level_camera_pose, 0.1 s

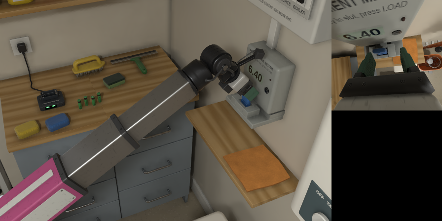R 251 699 921, 61 75 26, 39 0 -92, 62. Camera 1888, 0 65 76, 100 0 0
R563675480561575526539500408062

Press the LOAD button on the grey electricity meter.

R563675480562574526539499408062
